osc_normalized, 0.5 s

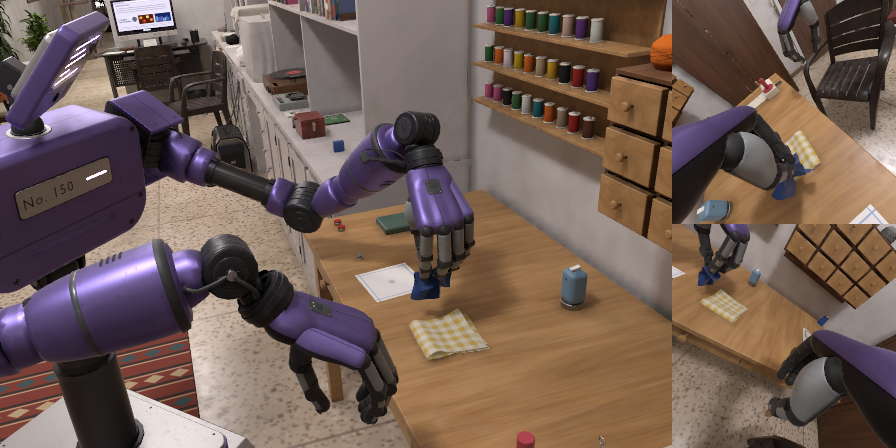R 971 -125 147, 0 0 -100, 82 57 0, 46, tips 27 46 218, 37 118 220, 7 118 219, -22 119 212, -49 122 191. L 935 353 146, -4 5 -100, -66 75 6, 0, tips 24 -69 217, 37 -90 221, 7 -89 219, -22 -88 213, -48 -92 192. Camera 1422 -812 860, -48 77 -42, 86 50 -9

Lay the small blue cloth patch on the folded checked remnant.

[0.000, 0.000, 0.000, 0.000, 0.000, 0.000, 0.45, 0.000, 0.000, 0.000, 0.000, 0.000, 0.000, 0.000, 0.000, 0.000, 0.000, 0.000, 0.000, 0.000, 0.000, 0.000, 0.079, -0.119, -0.231, 0.042, 0.028, 0.000, 1.00, 0.000, 0.000, 0.000, 0.000, 0.000, 0.000, 0.000, 0.000, 0.000, 0.000, 0.000, 0.000, 0.000, 0.000, 0.000]
